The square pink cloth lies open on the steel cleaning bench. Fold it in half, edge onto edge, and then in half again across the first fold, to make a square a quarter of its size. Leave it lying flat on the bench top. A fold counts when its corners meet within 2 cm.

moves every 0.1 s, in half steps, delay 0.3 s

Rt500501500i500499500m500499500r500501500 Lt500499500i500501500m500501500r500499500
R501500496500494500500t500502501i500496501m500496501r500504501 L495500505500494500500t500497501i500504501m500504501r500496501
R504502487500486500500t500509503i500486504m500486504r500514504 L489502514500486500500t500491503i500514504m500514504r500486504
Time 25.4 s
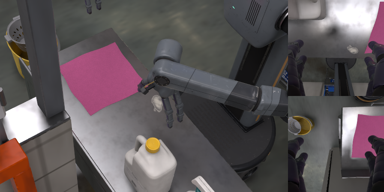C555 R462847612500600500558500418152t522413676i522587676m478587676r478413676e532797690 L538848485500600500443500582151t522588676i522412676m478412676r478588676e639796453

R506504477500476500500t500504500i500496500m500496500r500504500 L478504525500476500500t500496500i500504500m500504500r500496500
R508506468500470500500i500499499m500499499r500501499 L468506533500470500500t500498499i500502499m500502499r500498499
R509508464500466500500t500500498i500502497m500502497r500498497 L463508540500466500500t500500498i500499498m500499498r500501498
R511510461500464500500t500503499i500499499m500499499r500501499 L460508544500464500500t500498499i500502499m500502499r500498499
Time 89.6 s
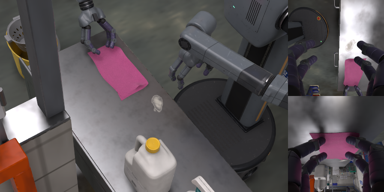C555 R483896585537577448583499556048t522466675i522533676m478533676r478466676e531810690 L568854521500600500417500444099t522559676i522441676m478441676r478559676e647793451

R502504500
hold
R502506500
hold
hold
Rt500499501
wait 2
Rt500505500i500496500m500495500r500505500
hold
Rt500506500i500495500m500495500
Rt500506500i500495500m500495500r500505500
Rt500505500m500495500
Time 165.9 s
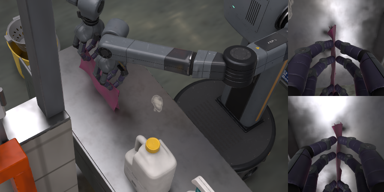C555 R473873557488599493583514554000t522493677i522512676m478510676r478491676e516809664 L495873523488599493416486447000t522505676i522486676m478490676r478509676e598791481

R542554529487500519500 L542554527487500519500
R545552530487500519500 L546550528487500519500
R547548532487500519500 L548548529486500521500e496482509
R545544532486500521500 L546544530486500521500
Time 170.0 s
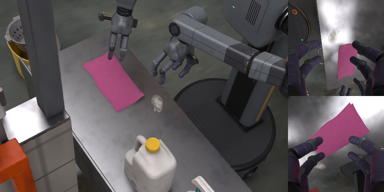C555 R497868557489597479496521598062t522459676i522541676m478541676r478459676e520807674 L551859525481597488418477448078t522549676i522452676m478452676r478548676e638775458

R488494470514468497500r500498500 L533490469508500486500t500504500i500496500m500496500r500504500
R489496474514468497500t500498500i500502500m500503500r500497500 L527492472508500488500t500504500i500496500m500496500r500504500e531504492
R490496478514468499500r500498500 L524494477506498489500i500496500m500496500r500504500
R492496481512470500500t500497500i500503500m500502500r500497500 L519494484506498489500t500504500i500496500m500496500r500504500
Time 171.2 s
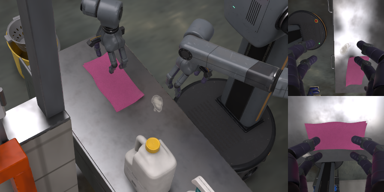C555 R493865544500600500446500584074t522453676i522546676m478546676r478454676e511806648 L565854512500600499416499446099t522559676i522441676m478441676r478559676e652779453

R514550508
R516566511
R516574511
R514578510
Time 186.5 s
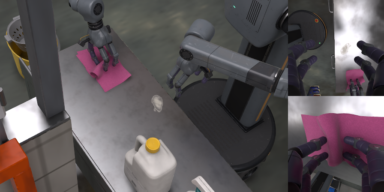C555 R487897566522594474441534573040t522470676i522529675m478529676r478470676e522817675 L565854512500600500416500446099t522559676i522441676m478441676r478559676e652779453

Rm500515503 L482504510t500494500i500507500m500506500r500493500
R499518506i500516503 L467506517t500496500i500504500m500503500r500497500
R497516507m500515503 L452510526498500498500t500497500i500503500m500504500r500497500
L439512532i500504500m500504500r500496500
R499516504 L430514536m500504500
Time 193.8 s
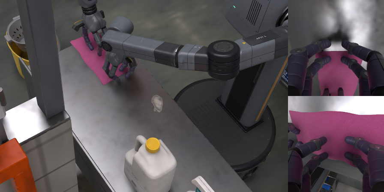C555 R480897586522594474441534573042t522470676i522531676m478532676r478470676e528814686 L503899553501600497418500442024t522522676i522479676m478478676r478522676e586803499

R489514516m500508503 Lr500501500
R490514514 L500508498r500500501
R492514514
Rm500509502
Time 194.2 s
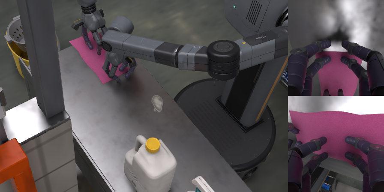C555 R479897588522594474441534573042t522470676i522531676m478532676r478470676e529814686 L503899553501600497418500442024t522522676i522479676m478479676r478522676e586803499

Rm500510502
Lr500501500
hold
hold
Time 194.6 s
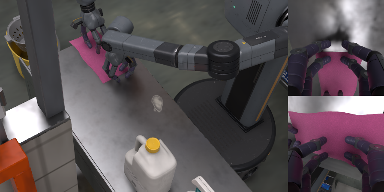C555 R478897589522594474441535573042t522470676i522531676m478530676r478470676e529814686 L502899553501600498418500442024t522522676i522479676m478478676r478522676e586803499

R494514509m500511501 L498508500
R492512512 L496508503
R492512512 L495508505
R492510512 L495508505
R496500509i500514502 L496508503
R495490507i500513502m500507502r500501500 Lm500498500
R479482516493502495500i500510502m500503501
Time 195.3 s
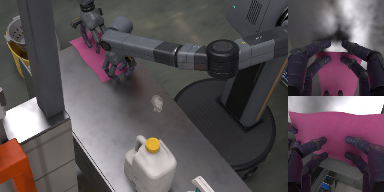C555 R478897590522594474441534573042t522470676i522531676m478532676r478470676e529813687 L502899554502600498418500442024t522522676i522479676m478479676r478521676e585803500

R463474530486502489500i500504501m500495500
R455474541481502485500i500491499m500492499 Lm500498501
R453480544479504484500i500488498m500492499 Lr500502501
R454486546479504484500i500489498m500495499
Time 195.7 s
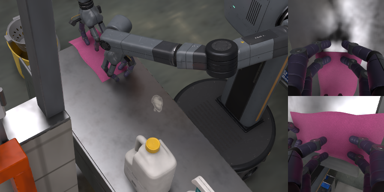C555 R475894593524592471442538572054t522470676i522543679m478539678r478470676e530813688 L501899555502600497418500442024t522522676i522479676m478478675r478521675e585803500

R454494548479502484500i500494498
R457506549479502484500
R459516549479504484500
R466532543481504485500
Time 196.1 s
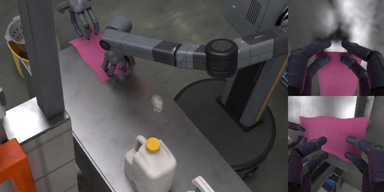C555 R465889602534583456449556566043t522470676i522532677m478530677r478471676e530815687 L501899555502600497418500442024t522522676i522479676m478478675r478521675e585803500

R472546534481504485500 Lm500499502r500503502
R480550522481502485500
R486546513481502485500
R491536508483502487500
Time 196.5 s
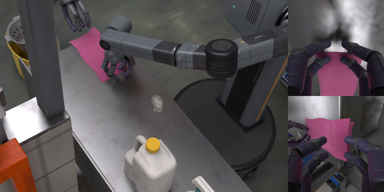C555 R457893612542570442459572556041t522470676i522530676m478530676r478471676e526822680 L501899555502600497418500442024t522522676i522479676m478478675r478521675e585803500

R495524505486502489500
R498512502493502493500 Lm500498501r500503501
hold
hold
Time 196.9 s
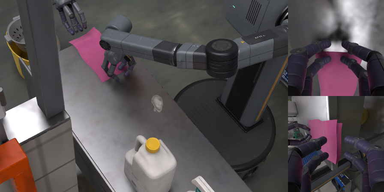C555 R454901615548556432468583545041t522470676i522530676m478530676r478471676e523832669 L501899555502600497418500442024t522522676i522479676m478479676r478521676e585803500

hold
hold
Lm500498500
R498502498 Lr500504501
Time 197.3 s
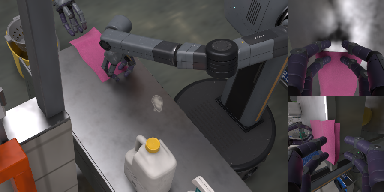C555 R454902615548553431470585544041t522470676i522530676m478530676r478471676e523833668 L501899555502600498418500442024t522522676i522479676m478479676r478521676e585803500

hold
hold
hold
R501508494t500501500i500499500
R504516489498498500500
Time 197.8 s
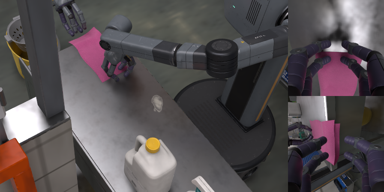C555 R454902615548554431470584544041t522470676i522530676m478530676r478471676e523833668 L501899555502600497418500442024t522522676i522479676m478478676r478521676e585803500

R511514482
R516510477 Lm500498501
R517504474
R517500474t500502500m500498500r500501500
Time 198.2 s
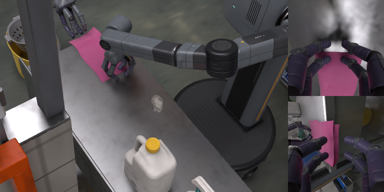C555 R455904613549553431469585543039t522471676i522529676m478530676r478471676e523834667 L501899555502600497418500442024t522522676i522479676m478478676r478521676e585803500

R514498479i500499500r500502500
R511498486t500505500i500496500m500495500r500504500
R505498493t500506500i500495500m500494500r500505500e500490508
R502496498t500506500m500494500r500505500 Lr500505501
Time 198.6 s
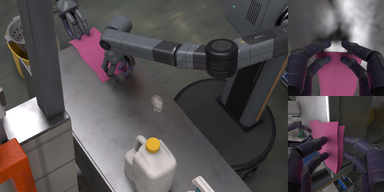C555 R459905607549553431469585543037t522472676i522529676m478529676r478471676e525833672 L501899555502600497418500442024t522522676i522479676m478478676r478521676e585803500

R500496498t500506500i500495500m500494500r500505500
R500496500t500506500i500495500m500494500r500505500
R500496498t500506500m500494500r500505500 Lm500499502r500504502
R500496500t500506500i500495500m500494500r500505500
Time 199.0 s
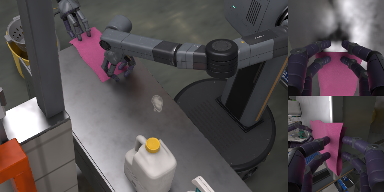C555 R460904606549553431469585543025t522480676i522523676m478522676r478477676e525831673 L501899555502600497418500442024t522522676i522479676m478478676r478522676e585803500

R500496500t500506499i500495500m500494499r500505500 Lr500503502
R498496500t500506499i500495500m500494499r500505500
R498496498t500506500i500495500m500494500r500506500 Lm500498501
Ri500495500m500495500r500506500 Lr500502501
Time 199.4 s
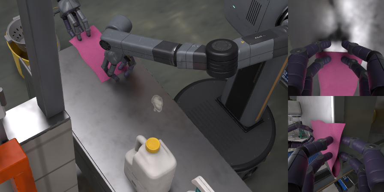C555 R460903606549553431469585543012t522487676i522518676m478515676r478483676e525831674 L501899555502600497418500442024t522522676i522479676m478479676r478523676e585803500

R500498500t500505500i500495500m500495500r500506500
Rt500507499i500494499m500494499r500506499
Rt500502499i500493499m500493499r500508499
Ri500492499m500497499 Lm500498500
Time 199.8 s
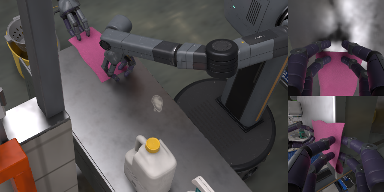C555 R460902606549553431469585543005t522491677i522514677m478510677r478487677e525830674 L501899555502600498418500442024t522522676i522479676m478479676r478522676e585803500

Rt500510496i500490496m500489495r500511495 Lm500497500
R500502498t500520491i500478488m500476487r500524487 Lr500502500
Rt500528485i500467480m500463478r500535478
Rt500529484i500464478m500461476r500538477 Lm500498501r500502501
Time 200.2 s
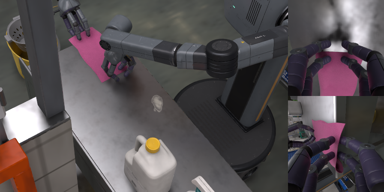C555 R460902606549553431469585543002t522490677i522511677m478511678r478489678e525830674 L501899555502600497418500442024t522522676i522479676m478478676r478522676e585803500

Rm500462477r500537477
hold
Lr500501501
R502498498
R503478495504502497500
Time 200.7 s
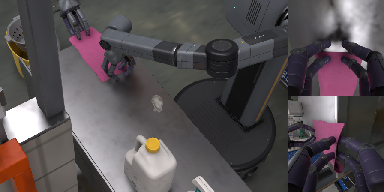C555 R460901606549553430469585542001t522492677i522511676m478510677r478490677e525830674 L501899555502600497418500442024t522522676i522479676m478478676r478522676e585803500

R506462491
R508450488
R511448484 Lm500499501
R512448479
R512454479
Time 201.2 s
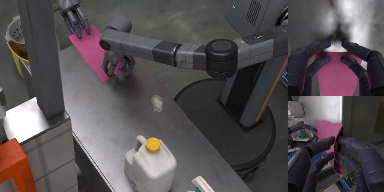C555 R461895605549553431470585544000t522492677i522511676m478510676r478490677e526826679 L501899555502600497418500442024t522522676i522479676m478478676r478522676e585803500

R511466484
R506480489
R503492493 Lm500499501
hold
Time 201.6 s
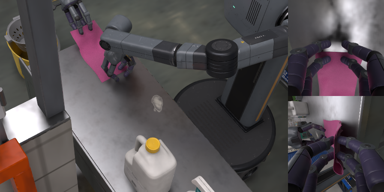C555 R464885601549553431470585544000t522492677i522511676m478510676r478490677e528822683 L501899555502600497418500442024t522522676i522479676m478478676r478522676e585803500

hold
hold
R503494495507500505500
R508486488514498511500 L502504498t500503500i500497500m500496501r500505501
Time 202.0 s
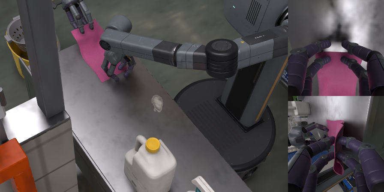C555 R465883599549553431470585544000t522492677i522511676m478510676r478490677e528821683 L501899555502600497418500442024t522522676i522479676m478478676r478522676e585803500

R514476479521498516500 L507482495m500495501
R519472474526500519500 L512456488t500504500i500496500m500493500r500507500
R523468469529500521500 L521428480t500503500i500496500
R528466464529500521500 L533414471t500504500i500496500
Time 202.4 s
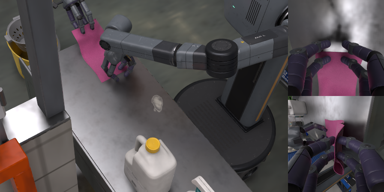C555 R466881597545563437464578552000t522492677i522512676m478510677r478490676e529818686 L502898554502600497418500442028t522524676i522477676m478476677r478525677e585802500

R531468459529500521500r500536478 L545416461t500504500i500495500m500497500r500502500
R530474457530500521500 L556426452t500504500i500495500m500497500r500503500
R530482455530500521500 L563438447t500504500i500495500m500496500r500504500
R532488453529498521500 L568448442t500504500i500496500r500504500
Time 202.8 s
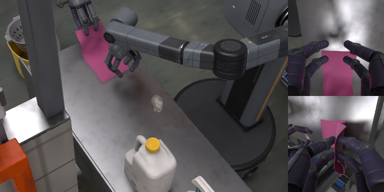C555 R471875590534581453453558567000t522493677i522512676m478510677r478490676e531812689 L508881548501600497418499442037t522529676i522472676m478471676r478529676e592792490

R534494455529498521500 L574456439t500505500i500496500m500496500r500505500
R536500454529500521500e475498464 L576460438i500496500m500496500
R534506455529500521500e471498457 L578466438t500504500i500495500m500495500r500505500
R532512455530500521500e467502447 L578470438t500503500
